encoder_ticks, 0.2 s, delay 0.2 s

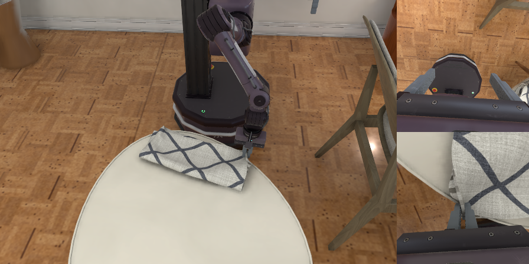R joints 23 134 -76 118 -40 18 2, 134 -570 397, -9 0 -100, -99 7 9, 7. L joints 169 -2 -124 90 -49 79 -173, 372 -49 765, 0 0 -100, 0 -100 0, 110. Torso joints 215. Camera 86 -1522 1489, -10 69 -71, 99 11 -3
2306,3571,1184,3390,1596,2250,2071,7,3967,2029,639,3069,1492,2944,85,110,215

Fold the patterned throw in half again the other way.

2229,3508,1302,3348,1479,2267,2104,6,3967,2030,639,3070,1492,2944,85,110,215
